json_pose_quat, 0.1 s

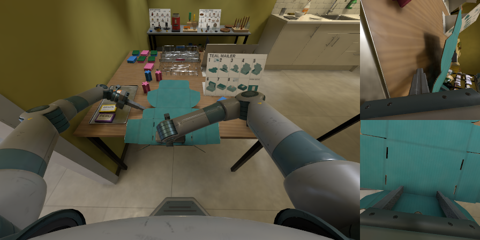R 483 47 781, 35 -1 -93, -1 -100 0, 112. L 729 257 806, 1 -82 -57, 0 -57 82, 0. Base. Head 0 50. Camera 133 2 1400, 64 0 -77, 0 -100 0
{"right": {"position": [0.483, 0.047, 0.781], "rotation": [0.002, 0.984, -0.005, 0.180], "gripper": 0.112}, "left": {"position": [0.729, 0.257, 0.806], "rotation": [0.462, 0.887, 0.003, 0.004], "gripper": 0.000}, "base": [0.000, 0.000, 0.000], "head": [-0.001, 0.873]}

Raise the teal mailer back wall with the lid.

{"right": {"position": [0.484, 0.046, 0.780], "rotation": [0.003, 0.984, -0.004, 0.180]}, "left": {"position": [0.730, 0.253, 0.805]}}
